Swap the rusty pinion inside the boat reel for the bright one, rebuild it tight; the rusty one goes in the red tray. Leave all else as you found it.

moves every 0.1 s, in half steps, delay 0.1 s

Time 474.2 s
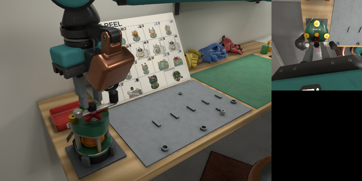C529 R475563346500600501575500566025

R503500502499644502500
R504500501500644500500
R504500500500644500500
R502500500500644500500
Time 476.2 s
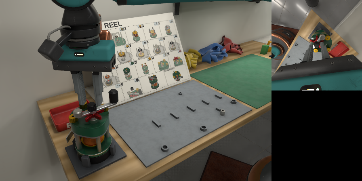C529 R474563345500600499402500520025

R503512501500550500500
R503508501500524500500
hold
hold
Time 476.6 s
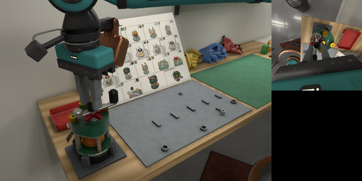C529 R474564346500600500417500556025

hold
hold
R502500503500500500489
hold
hold
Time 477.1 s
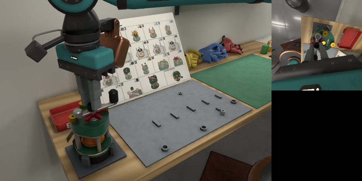C529 R474565345500600500418500557019

hold
R501500502500478500495
R501500502500436500500
R501498502500394500500
R501498502500368500500
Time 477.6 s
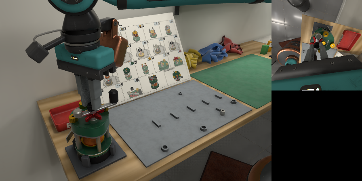C529 R474565345500600500412500547019

R503498501501356502500
R502500502500352502500
R502500502500352502500
R503500503500354500500
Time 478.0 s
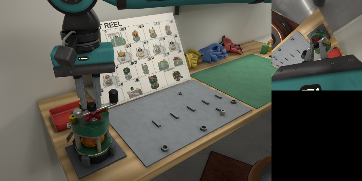C529 R475564345501600500404500472019

R504500502500354500500
R503500503500354500500
R504500502500354500500
R504500503500354500500
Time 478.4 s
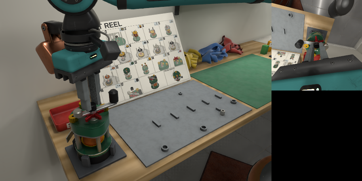C529 R475564345500600500466501406019

R503500503500354500500
R504500502500352500500
R504500503500352500500
R504500501500354500500
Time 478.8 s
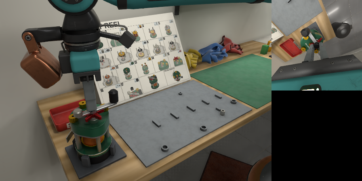C529 R475564346500600501547501411019

R503500502500354500500
R503500503500354500500
R502500503502354499500
R503500503502354499500
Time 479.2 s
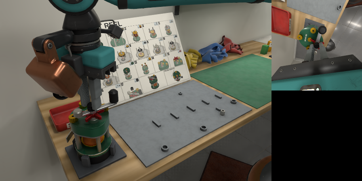C529 R475564346500600500594501465019

R502500502502354500500
R502500502500354500500
R501500502500354500500
R503502504500352500500
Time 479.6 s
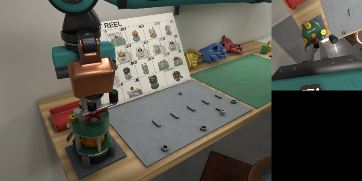C529 R475564346499600500589500545019

R502502504502374501500
R503502503501418502500
R502502504
R501502504500486500500
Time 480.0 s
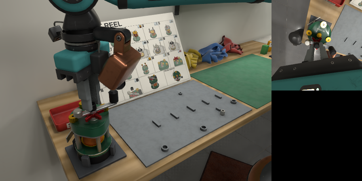C529 R474564346499600500537501593019

hold
hold
hold
R501502504500502500515
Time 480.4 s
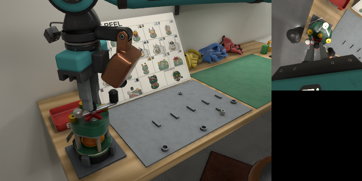C529 R474564346499600500531501595019

R501502504500502500506
hold
hold
R504498499501502502500
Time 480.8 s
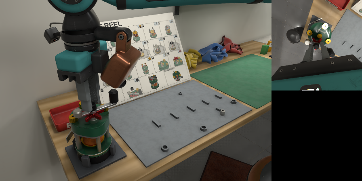C529 R474565347500600500532500595025

R502494499501514502500
R502488499500532500500
R503488501500568500500
R503492501500602500500
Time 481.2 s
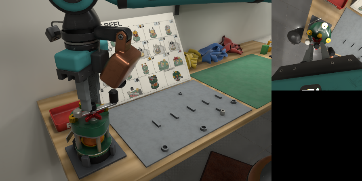C529 R474564346499600500538500593025

R503496501500628500500
R503498500500638500500
R504500501500642500500
R503500502499644502500
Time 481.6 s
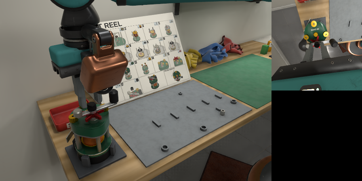C529 R474563346500600501590500543025

R504500501499644502500
R504500501500644502500
R502500500500644500500
R502500501498644501500
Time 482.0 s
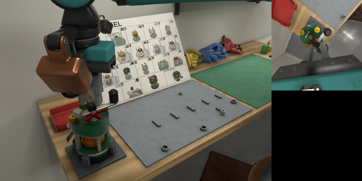C529 R475563346500600501596500473025

R503500501498644501500
R504500502498644501500
R503500500500644500500
R502500501500642500500
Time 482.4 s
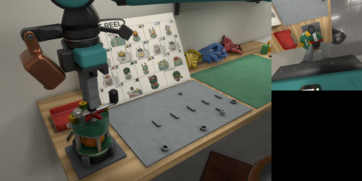C529 R475563346500600500546500411025

R502500501500642500500
R504500500500644500500
R504500501500644500500
R503500501500644500500
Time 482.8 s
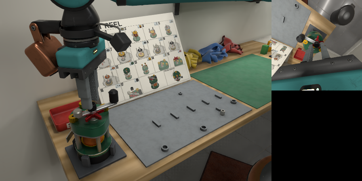C529 R475563345501600500468500405025

R502500503501644502500
R501500504501644501500
R502500504500644500500
R502500501500644500500
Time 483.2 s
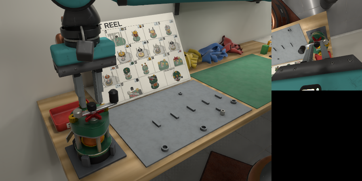C529 R475563345500600500405500469025

R502500500500642500500
R502504500500618500500
R504510501500588500500
R503512501500554500500
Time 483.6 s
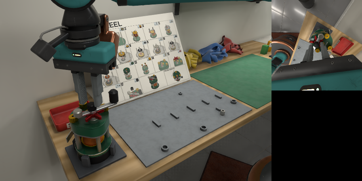C529 R474563345499600500407500536025

hold
R503504501
hold
hold
